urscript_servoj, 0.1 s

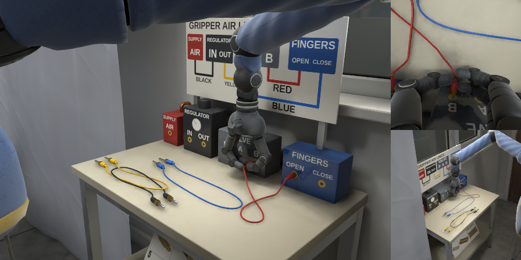R joints 103 51 -118 106 -70 1 72, 737 -360 37, 3 -1 -100, 31 95 0, 6, tips 0 -18 159, 15 8 161, -15 13 160. Torso joints 606. Camera -191 -627 447, 87 40 -29, 42 -91 -1
servoj([1.7962, 0.8856, -2.0624, 1.8485, -1.2147, 0.0138, 1.2483])
rq_move(245)
set_thumb([0.000, -0.018, 0.159])
set_index([0.015, 0.008, 0.161])
set_middle([-0.015, 0.013, 0.160])
set_torso([0.606])

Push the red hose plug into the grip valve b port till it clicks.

servoj([1.7961, 0.8854, -2.0623, 1.8475, -1.2141, 0.0147, 1.2465])
rq_move(255)
set_thumb([0.000, -0.007, 0.153])
set_index([0.015, -0.002, 0.156])
set_middle([-0.015, 0.006, 0.156])
